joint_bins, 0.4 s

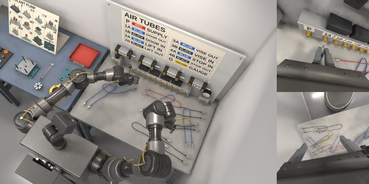R joints -6 147 24 111 -72 55 136, 386 -398 371, 0 0 -100, 0 100 0, 110. L joints 89 -10 -91 49 -60 -30 -34, 733 -73 76, 64 -10 -77, 3 -99 15, 12. Torso joints 655. Base. Camera -97 -449 1692, 41 17 -90, 47 -88 5

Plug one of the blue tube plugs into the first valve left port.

128 128 128 128 128 128 128 255 128 127 128 124 130 130 125 0 128 128 128 128
